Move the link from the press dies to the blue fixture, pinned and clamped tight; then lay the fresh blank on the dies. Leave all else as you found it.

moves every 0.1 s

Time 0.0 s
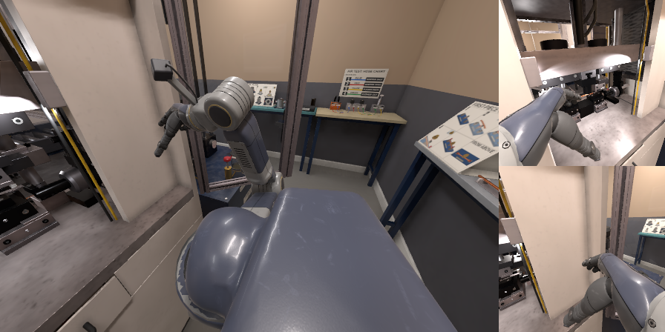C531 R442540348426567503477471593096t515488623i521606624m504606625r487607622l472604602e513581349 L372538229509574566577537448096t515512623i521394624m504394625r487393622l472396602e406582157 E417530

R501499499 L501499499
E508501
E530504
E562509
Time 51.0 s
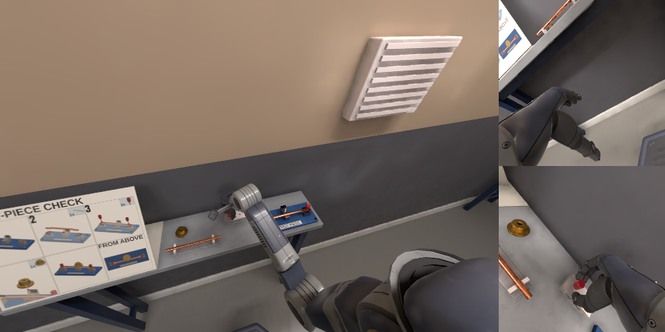C541 R477650347500600500445500584024t515526624i524564625m506566625r490540566l478539559e534636272 L446709248494597523532524408096t515512623i521394624m504394625r487393622l472396602e459606163 E485540

Rt500503500i500496500m500495500
Rm500495500
Rt500503500i500496500m500495500
Rt500503500i500496500m500495500
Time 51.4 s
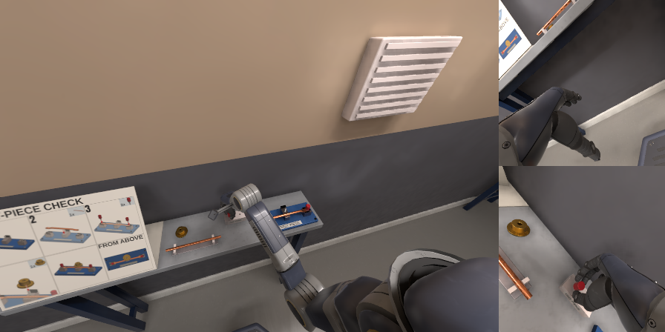C541 R477650347500600500445500584016t515529624i524560625m506560625r490540566l478539559e534636272 L446709248494597523532524408096t515512623i521394624m504394625r487393622l472396602e459606163 E485540

Rt500504500i500496500m500497500
R500500499t499501500i499500500m500500499
Rt500506498i499497499m499496498r500500499
Rt501514496i498494498m499492497r500500497l501500497
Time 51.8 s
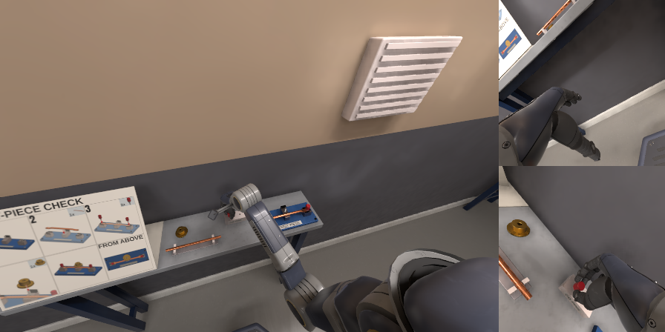C541 R477650347500600500445500584013t515531624i524558625m506559625r490540566l478539559e534636273 L446709248494597523532524408096t515512623i521394624m504394625r487393622l472396602e459606163 E485540

R501498499t502516495i498492497m499491496
R501491499t501512497i499494498m500493497r500500497
R501482499i499493498m500492497r500500497l501501498
R501474499l501501498
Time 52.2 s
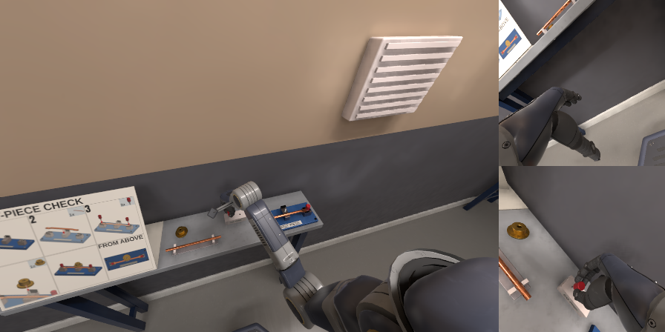C541 R477647347500600500446500584010t515532624i524557625m506558625r490540562l479539556e533635274 L446709248494597523532524408096t515512623i521394624m504394625r487393622l472396602e459606163 E485540

R505471499500498500500t501512496r500500497l500500498
R517480497500492500500t501513496m500493497r500500497l500500498
R531492495500486500500
R538499493500484500500t501514496r500501497l500501498
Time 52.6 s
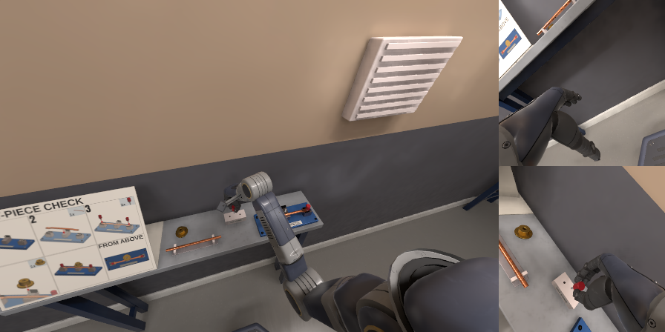C541 R484639346500600500436500577010t515532624i524557625m507557626r490540559l479540553e535635276 L447709248494597523532523408096t515512623i521394624m504394625r487393622l472396602e460606163 E485540

R538500493500483500500l500501498
R537501494500483500500t501513496
R537502494499483500500r499501499l500501499
R537502494499483500500
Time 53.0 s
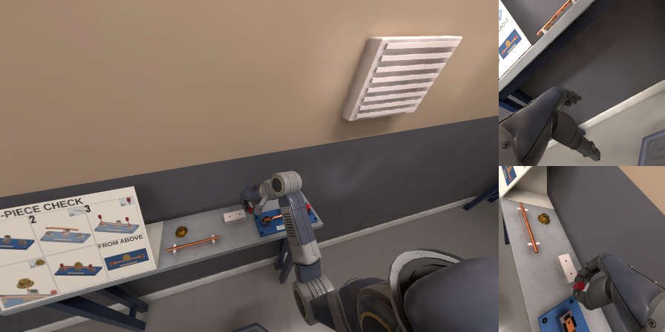C541 R500639343500600500419500558010t515532624i524557625m507557626r490541557l478541552e540636274 L446709248494597523532524408096t515512623i521394624m504394625r487393622l472396602e459606163 E485540

R536502494500484500500t501515495i498493497m499492496r500502499
R531501494500487500500t501517495i498492497m499491496
R523501495500490500500t501513496i499494498m499493497
R512500498500494499500
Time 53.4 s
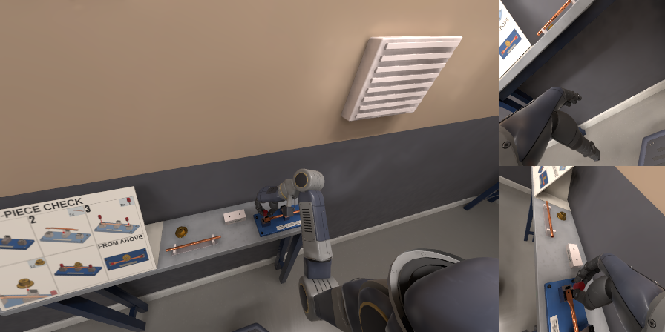C541 R513640341499600500409499542010t515532624i523557625m506557626r490543556l478542551e543636274 L446709248494597523532524408096t515512623i521394624m504394625r487393622l472396602e459606163 E485540

hold
Rt500512496
hold
hold
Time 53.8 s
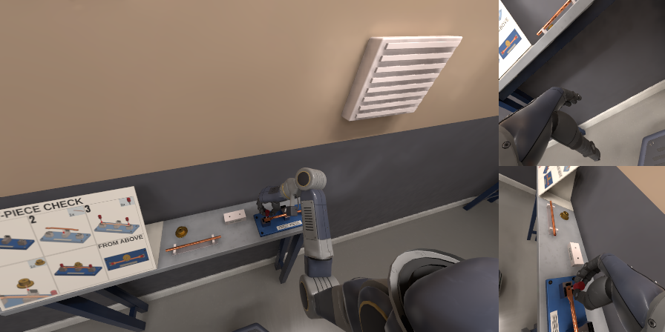C541 R515640341500600500408500539010t515532624i524557625m506557626r490543556l478542551e543636275 L446709248494597523532524408096t515512623i521394624m504394625r487393622l472396602e459606163 E485540

hold
R499503498499500499500
R498506498499500498500
R499507499
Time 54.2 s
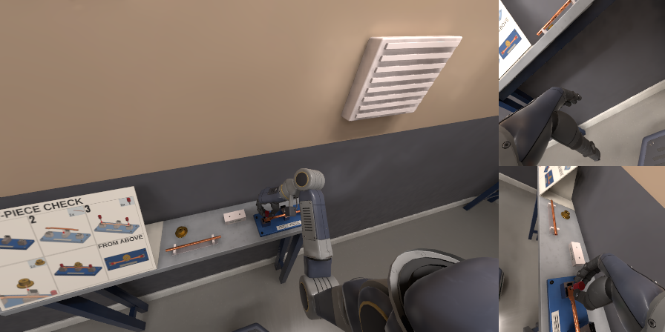C541 R514641341502600499408502539010t515532624i524557625m506557626r490543556l478542551e543636274 L446709248494597523532524408096t515512623i521394624m504394625r487393622l472396602e459606163 E485540

R500506499
R500507499
R500508499
R500509499
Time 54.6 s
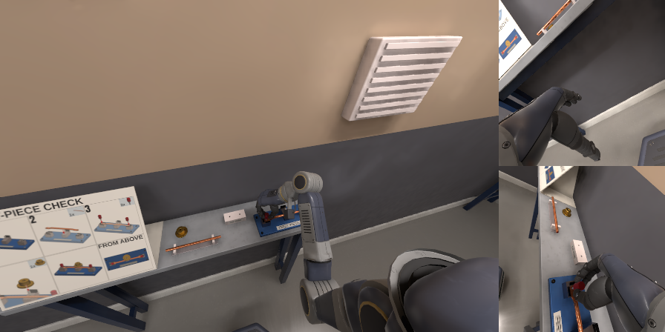C541 R514645341502600499408502539010t515532624i524557625m506557626r490543556l478542551e543637272 L446709248494597523532524408096t515512623i521394624m504394625r487393622l472396602e459606163 E485540

R500508499
R500505499
hold
Rt501514496i498493497m500492496
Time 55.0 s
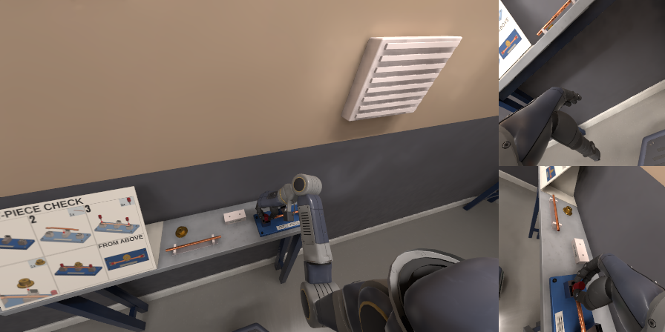C541 R514647341502600500408502539010t515532624i524557625m506557626r490543556l478542551e543637271 L446709248494597523532524408096t515512623i521394624m504394625r487393622l472396602e459606164 E485540

Rt501516495i498492497m500491496
Rt501513496i498494497m500493496
Rt500504499i500498499m500498499
Rt500499500i500501500m500501500
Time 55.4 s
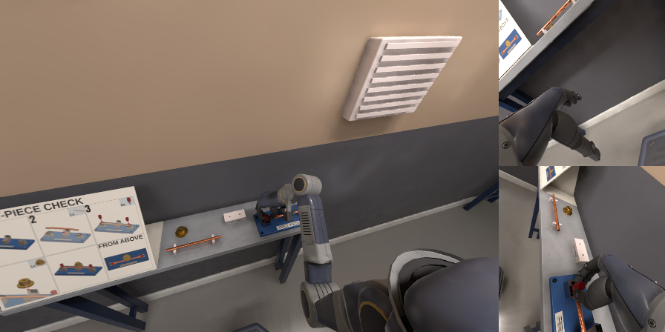C541 R514647341502600500408502539010t515532624i524557625m506558625r490543556l478542551e543637271 L446709248494597523532524408096t515512623i521394624m504394625r487393622l472396602e459606163 E485540

Rt500498500i500502500m500502500
Rt500497500i500504500m500503500
Rt500496500i500505500m499504500
Rt500488500i500514500m500515500r500498504l500499501
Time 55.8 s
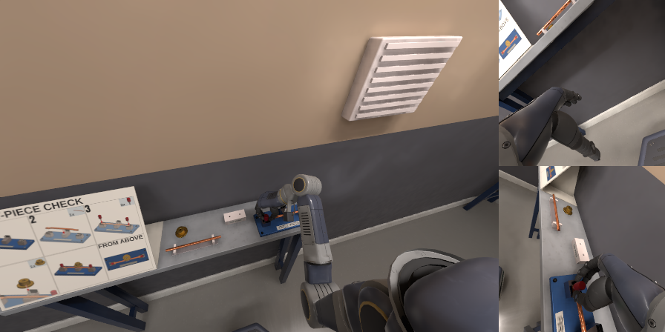C541 R514647341502600499408502539017t515529624i524561625m506561625r490543556l478542551e543637271 L446709248494597523532524408096t515512623i521394624m504394625r487393622l472396602e459606163 E485540

Rt500486501i500516501m500517500l501498505
Rt500490500i500513500r500498507l500499504
Rl500499503
Rl500500502
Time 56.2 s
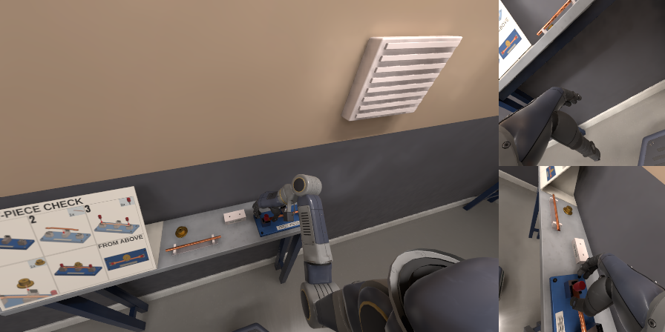C541 R514647341502600499408502539046t515516624i524577625m506578626r490541562l478540555e543637271 L446709248494597523532524408096t515512623i521394624m504394625r487393622l472396602e459606163 E485540

Rr500500502
R500497499r500500502l500500502
R500486499
R496475499r500500502l500500502
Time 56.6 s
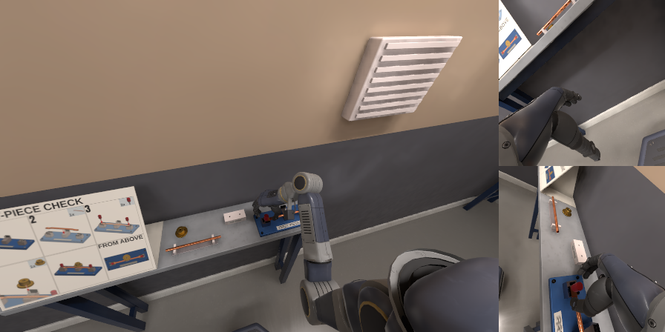C541 R514645341502600499408502539046t515516624i524577625m506578626r490540565l478540558e543637272 L446709248494597523532524408096t515512623i521394624m504394625r487393622l472396602e459606163 E485540

R479477497
R460487495500501500500
R450494494l501499501
R447498493
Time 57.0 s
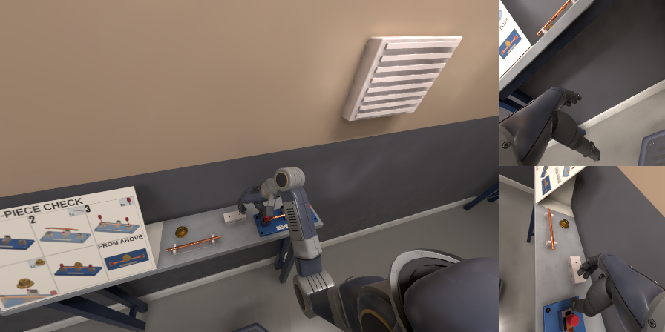C541 R497638339502600499408502540047t515516624i524577625m506578626r490540566l479539559e540635277 L446709248494597523532524408096t515512623i521394624m504394625r487393622l472396602e459606163 E485540

R447499493501501501500
R447499493
R448500493
R448500494500501501500
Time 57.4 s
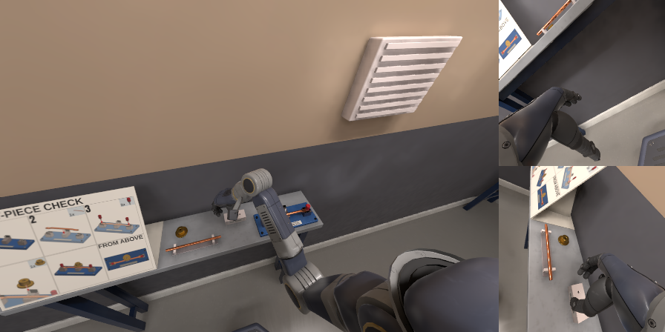C541 R473638337502600500409502541047t515516624i524577625m506578626r490540566l479539560e534633279 L446709248494597523532524408096t515512623i521394624m504394625r487393622l472396602e459606163 E485540

R447499494
R447500493
R448503494501501501500
R449508495
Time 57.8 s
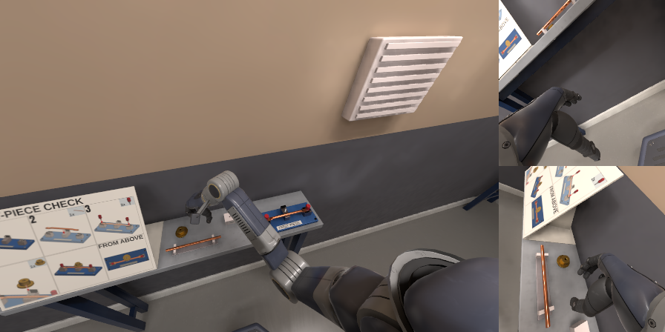C541 R450639334501600500409501542047t515516624i524577625m506578626r490540566l479539560e525629284 L446709248494597523532524408096t515512623i521394624m504394625r487393622l472396602e459606163 E485540

R451516496
R455522498
R463522499
R472519499
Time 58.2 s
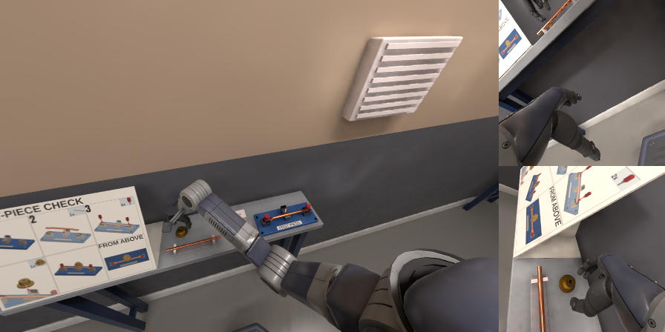C541 R433647334501600500409501542047t515516624i524577625m506578626r490540566l479539560e517625286 L447709248494597523532523408096t515512623i521394624m504394625r487393622l472396602e460606163 E485540

R486511499
hold
hold
R502499500500500501500
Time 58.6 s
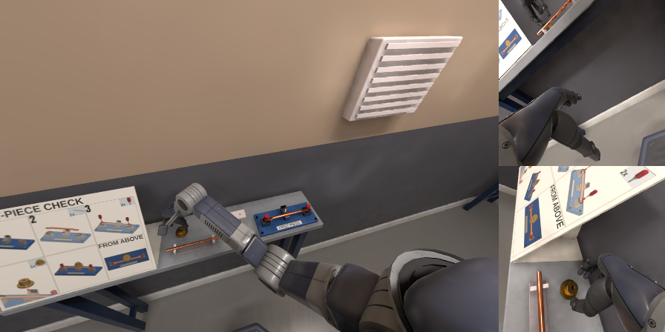C541 R429650334501600500409501542047t515516624i524577625m506578626r490540566l479539560e515624286 L446709248494597523532524408096t515512623i521394624m504394625r487393622l472396602e459606163 E485540

hold
R501501499
R501509499
R501517499
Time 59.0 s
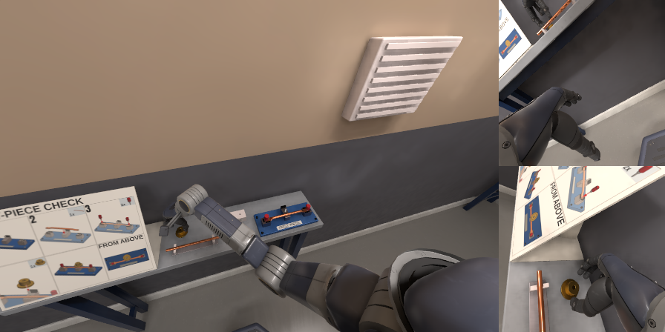C541 R429653334500600500409500542047t515516624i524577625m506578626r490540566l479539560e515624286 L447709248494597523532523408096t515512623i521394624m504394625r487393622l472396602e460606163 E485540

R501519499
R501516499
R501510499
hold
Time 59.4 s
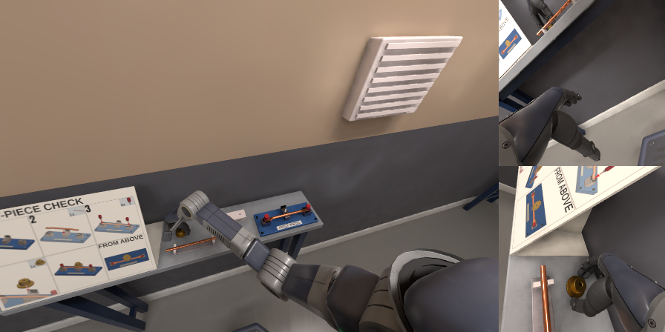C541 R429658334500600500409500542047t515516624i524577625m506578626r490540566l479539560e516626284 L446709248494597523532523408096t515512623i521394624m504394625r487393622l472396602e460606163 E485540

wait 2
Rt500505500i500496500m500495499
Rm500495499
Ri500496500m500495500
Rt500503500i500496500m500496500
